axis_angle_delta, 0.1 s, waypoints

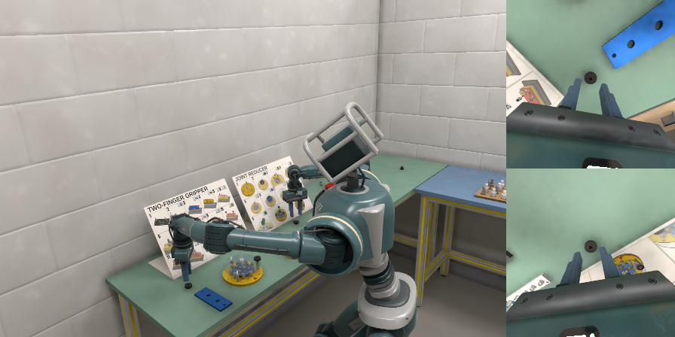R 382 -438 58, -1 -1 -100, 68 74 -1, 34. L 587 185 59, 0 0 -100, -39 92 0, 35. Base. Camera -203 1196 861, 42 -85 -31, -91 -42 -6

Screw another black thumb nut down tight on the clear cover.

right position: 0.0 -0.1 -3.4; rotation: -0.10 -0.99 0.09 0.1
left position: 0.2 0.1 -3.6; rotation: -0.01 -0.67 -0.74 0.1
base: 0.0 0.0 0.0
